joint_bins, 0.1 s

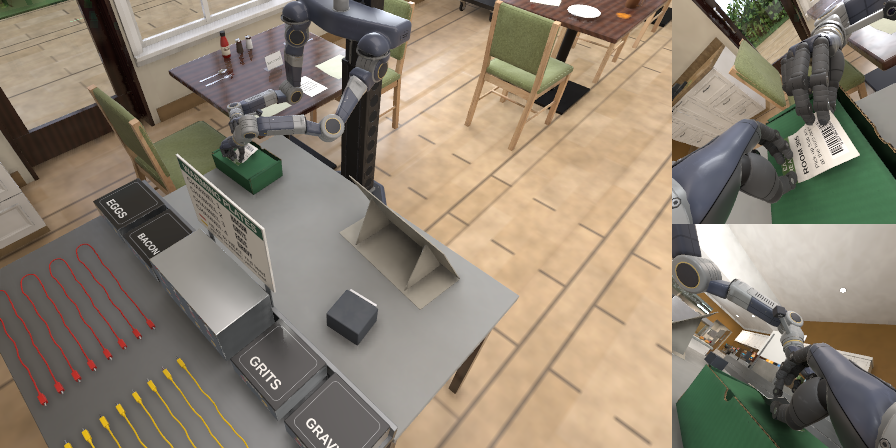R joints 43 12 -36 79 109 -68 -96, 513 -83 900, 46 77 -44, 22 38 90, 29, tips 13 24 124, 24 69 125, 7 68 125, -10 41 66, -22 39 60. L joints 3 65 -53 47 74 -71 -50, 596 -48 877, 1 0 -100, -18 98 -1, 17, tips 16 -31 124, 24 -63 125, 6 -63 124, -10 -41 64, -22 -39 58. Torso joints 552. Base. Camera 1334 1194 2035, -49 -45 -75, -68 73 0

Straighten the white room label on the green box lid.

128 128 128 128 128 128 128 75 129 128 128 128 128 128 128 128 128 128 128 128 128 128 128 128 128 128 128 128 128 128 49 128 128 128 128 128 128 128 128 128 128 128 128 128 128 128 128 128 128 128
